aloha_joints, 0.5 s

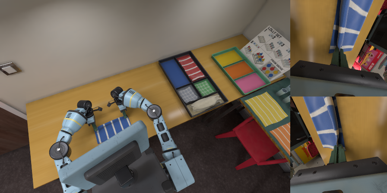R joints 127 11 -102 51 -55 112 -47, 542 -114 843, -62 0 -79, 79 0 -62, 3. L joints 128 13 -102 55 -55 111 -46, 534 118 845, -61 0 -79, -79 0 61, 3. Torso joints 295. Base. Camera 133 -51 1943, 41 -22 -89, -41 -91 4
[2.230, 0.225, -1.784, 0.967, -0.959, 1.935, -0.796, 0.02, 2.219, 0.187, -1.781, 0.888, -0.968, 1.955, -0.824, 0.02, 0.295, 0.000, 0.000, 0.000]

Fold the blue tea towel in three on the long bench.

[2.238, 0.244, -1.779, 1.012, -0.952, 1.927, -0.770, 0.16, 2.228, 0.215, -1.774, 0.952, -0.958, 1.944, -0.788, 0.16, 0.295, 0.000, 0.000, 0.000]
